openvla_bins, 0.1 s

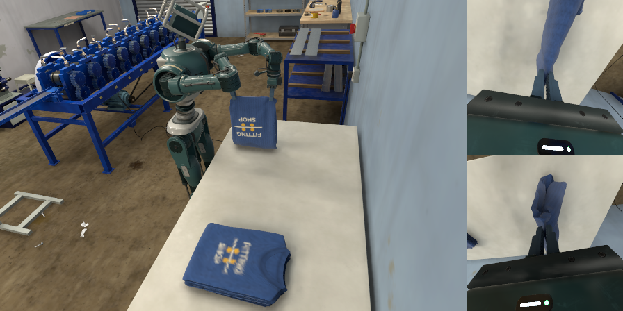R 4 -315 1627, 32 82 47, 21 -54 81, 6. L 198 -300 1580, -1 83 55, 21 -54 82, 6. Base. Camera 1817, -7 -81 -58

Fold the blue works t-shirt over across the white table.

129 123 123 125 125 125 16 130 121 126 126 125 126 16 128 128 128
